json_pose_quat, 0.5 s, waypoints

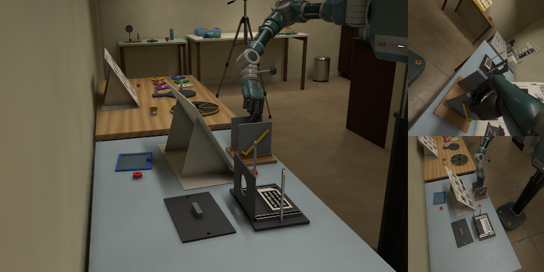R 431 -278 134, 15 -2 -99, 19 98 1, 3, tips 15 37 124, 24 55 126, 6 55 125, -10 40 63, -21 39 57. Base. Camera 1197 948 575, -39 -86 -33, -91 42 -2
{"arm": {"position": [0.431, -0.278, 0.134], "rotation": [0.074, 0.093, 0.993, -0.004], "gripper": 0.003, "thumb": [0.015, 0.037, 0.124], "index": [0.024, 0.055, 0.126], "middle": [0.006, 0.055, 0.125], "ring": [-0.010, 0.040, 0.063], "little": [-0.021, 0.039, 0.057]}, "base": [0.000, 0.000, 0.000]}

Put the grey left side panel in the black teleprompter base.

{"arm": {"position": [0.431, -0.278, 0.154], "gripper": 0.000, "thumb": [0.017, 0.053, 0.119], "index": [0.022, 0.046, 0.122], "middle": [0.005, 0.049, 0.122], "ring": [-0.010, 0.040, 0.059], "little": [-0.021, 0.040, 0.053]}}
